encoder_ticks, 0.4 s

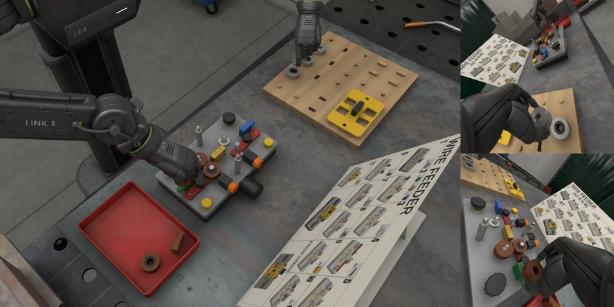R joints 110 44 -121 108 78 -37 34, 539 -116 112, 0 0 -100, 79 61 0, 21, tips 13 17 104, 13 62 105, 5 38 53, -8 36 47, -18 35 43. L joints 107 82 -116 106 110 -48 -36, 468 344 95, 0 1 -100, -64 77 1, 20, tips 12 -16 104, 13 -61 105, 5 -38 53, -9 -36 47, -18 -35 43. Torso joints 708. Base. Camera 905 -339 778, -41 40 -82, 70 71 0
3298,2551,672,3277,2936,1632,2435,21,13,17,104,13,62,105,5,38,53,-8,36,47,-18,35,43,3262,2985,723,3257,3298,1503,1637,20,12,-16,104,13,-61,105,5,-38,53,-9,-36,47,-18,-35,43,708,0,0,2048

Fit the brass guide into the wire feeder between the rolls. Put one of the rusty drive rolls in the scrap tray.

3235,2668,663,3182,3092,1682,2107,6,14,33,100,14,45,101,5,38,54,-9,36,47,-18,35,43,3260,2811,730,3292,3325,1541,1672,6,13,-34,100,15,-44,101,5,-38,53,-9,-36,47,-18,-35,42,708,0,0,2048
